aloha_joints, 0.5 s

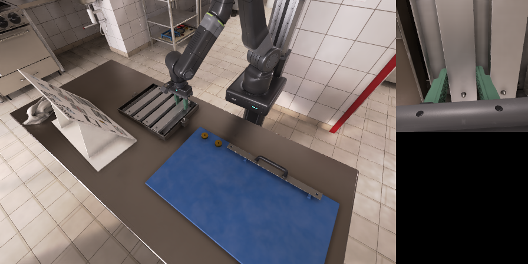R joints 24 38 100 0 42 -23, 431 -233 906, 0 0 -100, -1 -100 0, 39. Torso joints 480. Base. Camera 923 223 1510, -51 -37 -78, -57 82 -2
[0.411, 0.664, 1.737, 0.001, 0.739, -0.407, 0.36, 0.480, 0.000, 0.000, 0.000]

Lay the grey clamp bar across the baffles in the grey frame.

[0.411, 0.626, 1.731, 0.002, 0.781, -0.407, 0.49, 0.480, 0.000, 0.000, 0.000]
